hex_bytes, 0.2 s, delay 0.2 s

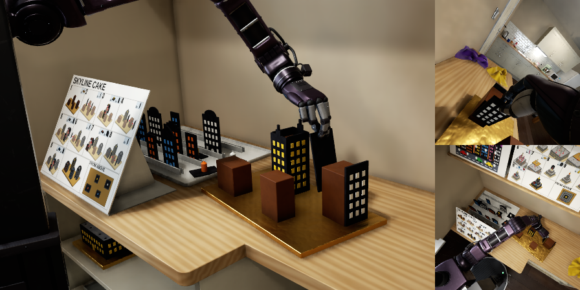R 190 307 982, 17 97 -20, 44 -25 -86, 0, tips 13 33 105, 20 45 106, 5 46 105, -8 34 50, -18 34 45. Base. Camera 486, -2 31 95, 100 8 0

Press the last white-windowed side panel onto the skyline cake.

7FB7EA859800800800FFF800800800800800800800800800800800800800800800800800800
